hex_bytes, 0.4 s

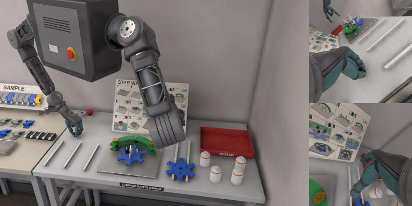R 89 718 1086, 1 100 1, 63 -1 78, 96, tips 15 -9 124, 23 103 125, 6 104 125, -10 40 66. L -446 852 1221, 0 100 0, -95 0 32, 12, tips 15 -32 125, 24 -58 126, 6 -59 126, -10 -40 66. Base. Camera 860, 0 48 88, 100 0 0

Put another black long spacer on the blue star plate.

800800800800800800000800800800800800800800800800800800800800802773800800800FFF8167607CF7F98017E18008307DE8008007D8800800800
